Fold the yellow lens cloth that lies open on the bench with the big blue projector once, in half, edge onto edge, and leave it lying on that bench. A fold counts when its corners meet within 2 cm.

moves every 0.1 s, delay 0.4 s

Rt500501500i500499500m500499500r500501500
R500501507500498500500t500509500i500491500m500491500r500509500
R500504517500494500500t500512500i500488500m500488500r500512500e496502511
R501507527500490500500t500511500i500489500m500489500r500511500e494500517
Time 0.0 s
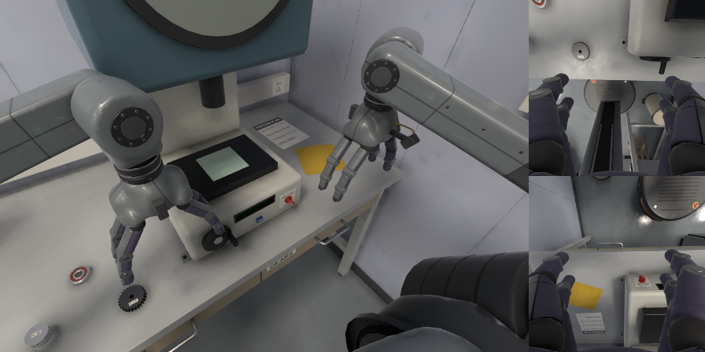C542 R550605366500600500418500443151t522413676i522587676m478587676r478413676e622576294 L452608322500600500582500558151t522588676i522412676m478412676r478588676e373556253

R501509535500488500500t500508499i500490499m500490499r500510499e494495520
R501510537500487500500t500505500i500489500m500489500r500511500e492495522
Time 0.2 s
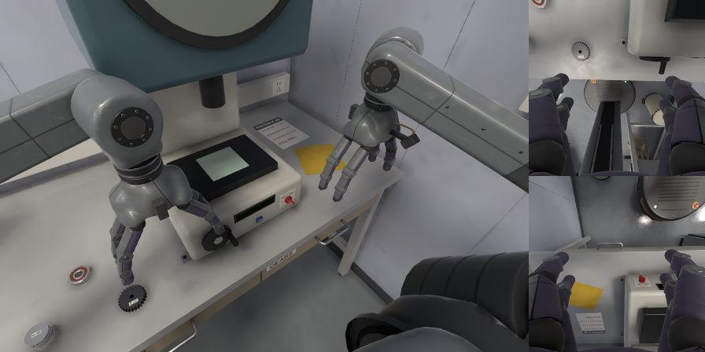C542 R550605366500600500418500442151t522413676i522586676m478586676r478414676e622576294 L452608322500600500582500558151t522588676i522412676m478412676r478588676e373556253

R501510538501486500500t500505500i500489500m500489500r500511500
R501510538501486500500t500506500i500488500m500488500r500512500
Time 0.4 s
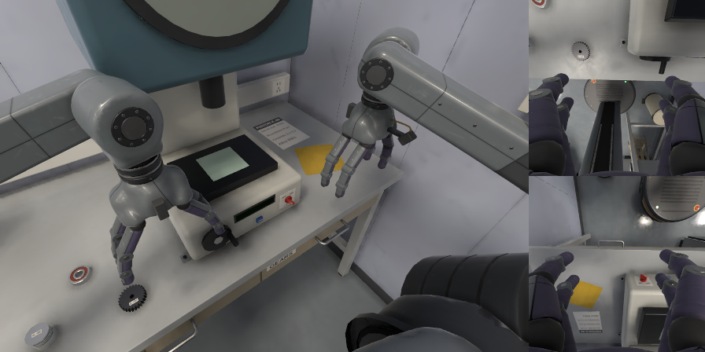C542 R550606371500600500422500438135t522423676i522577676m478577676r478423676e621576297 L452608322500600500582500558151t522588676i522412676m478412676r478588676e373556253

R502511537501486500500t500508500i500489500m500489500r500511500
R502511537502486500500t500508500i500489500m500489500r500511500e491490519
